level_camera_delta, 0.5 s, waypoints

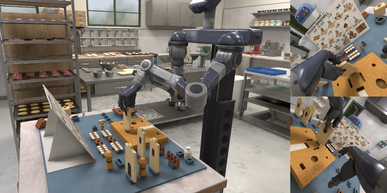R -100 426 1250, -19 95 -25, -57 -31 -76, 96, tips 15 -12 123, 23 106 124, 6 106 125, -10 40 66, -21 39 60. L -89 382 1063, 0 100 -3, 88 1 48, 6, tips 16 -36 124, 24 -57 125, 7 -57 125, -10 -42 56, -22 -42 51. Base. Camera 1448, 0 28 96, 100 -1 0

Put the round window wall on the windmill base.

R500500500t500500500i500500500r500500500l500500500 L499515499499500500494t502490497i499505499m500505498r500500500l500500500 B500500500
